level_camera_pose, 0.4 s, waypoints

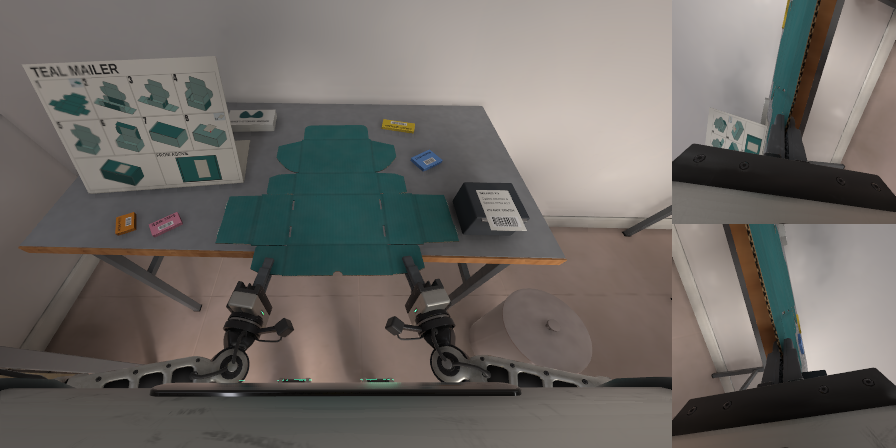R 162 511 238, -18 11 98, 0 -99 11, 2. L -152 512 234, 16 11 98, 0 99 -11, 2. Base. Head 0 56. Camera 519, 0 83 56, 100 0 0
R541628309482511598500401511002 L462628308516511598500599489002 B500500500 E500500

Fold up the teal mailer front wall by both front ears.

R540625310482534592500406534000 L462625309516534593500594466000
